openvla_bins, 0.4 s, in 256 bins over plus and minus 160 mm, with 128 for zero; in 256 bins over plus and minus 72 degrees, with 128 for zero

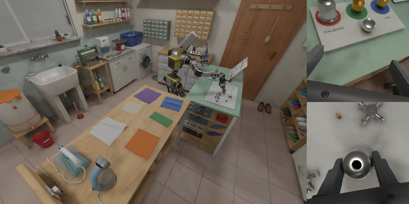R 894 -143 1618, 35 84 41, -49 54 -68, 46. L 867 -598 2104, 33 93 -15, -90 27 -34, 110. Base. Camera 1797, 1 -78 -63

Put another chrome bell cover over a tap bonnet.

129 90 104 128 128 128 96 128 128 128 128 128 128 255 128 128 128
